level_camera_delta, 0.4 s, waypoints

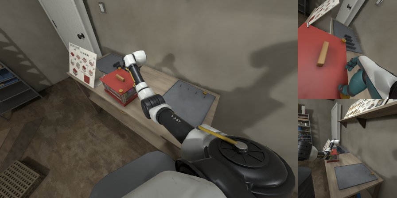R -107 478 652, 0 100 0, -40 0 91, 52, tips 19 12 125, 23 80 125, 7 79 125, -10 40 66, -21 40 59. Base. Camera 638, 1 76 65, 100 -1 0

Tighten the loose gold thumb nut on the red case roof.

R521500513501500500494t494506499i501499500m500499500r500500500l500500500 B500500500
